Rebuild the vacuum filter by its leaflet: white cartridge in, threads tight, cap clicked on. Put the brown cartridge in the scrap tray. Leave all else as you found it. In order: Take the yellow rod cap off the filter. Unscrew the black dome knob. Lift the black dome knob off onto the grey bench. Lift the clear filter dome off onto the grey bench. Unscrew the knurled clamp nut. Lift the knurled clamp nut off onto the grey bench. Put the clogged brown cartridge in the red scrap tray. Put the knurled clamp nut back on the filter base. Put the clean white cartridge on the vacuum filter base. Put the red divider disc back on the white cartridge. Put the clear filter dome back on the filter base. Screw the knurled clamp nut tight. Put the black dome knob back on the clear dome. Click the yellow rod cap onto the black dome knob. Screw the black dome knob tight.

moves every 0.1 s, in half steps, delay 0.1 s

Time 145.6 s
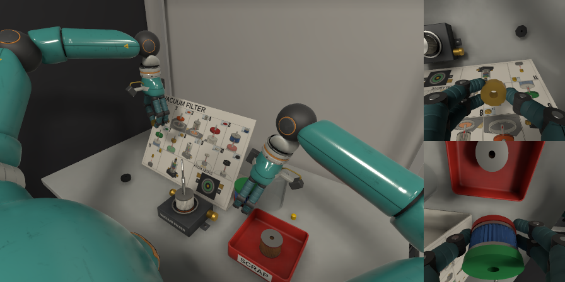C529 R519598358470594516454500411050t500464645i512532646m488531646e578566291 L454578426500600500433500574023t500521645i512480646m488481646e388520392

R417448544498506501500
R414452547500506500500
R412456548501508502500
R415460546501508502500
R424470541502506499500
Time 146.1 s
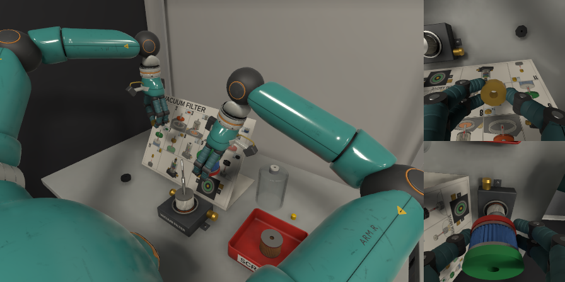C529 R496584370470594517448499415050t500464645i512532646m488531646e565557315 L454578426500600500433500574023t500521645i512480646m488481646e388520392

R436480533502504499500
R456494522
R476504512501502502500e485494513
R491504505
R498500501
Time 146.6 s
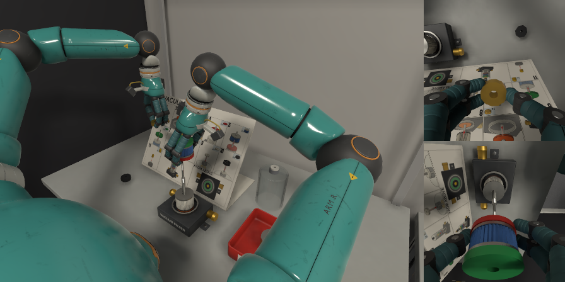C529 R481580378471594519445500417050t500464645i512532646m488531646e554552326 L454578426500600500433500574023t500521645i512480646m488481646e388520392

hold
hold
R499506498504500502500
R497514497505500503500
R497522497
R499528498501500502500
